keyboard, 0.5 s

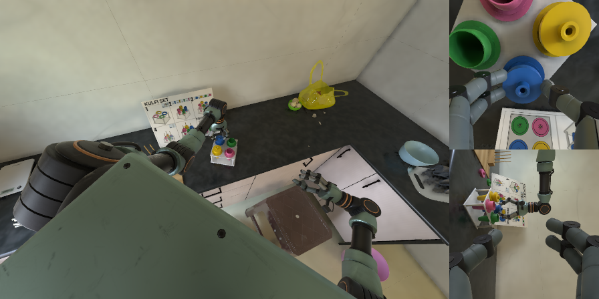R 312 586 236, -85 0 53, 0 -100 0, 52, tips 0 -35 146, 12 34 147, -12 34 147. L -33 717 545, 0 100 -1, -93 0 -37, 39, tips 0 28 145, 12 -28 146, -12 -30 146. Base. Head 32 57. Camera 837, 0 84 54, 100 0 0

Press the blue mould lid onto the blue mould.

L> r3 x15
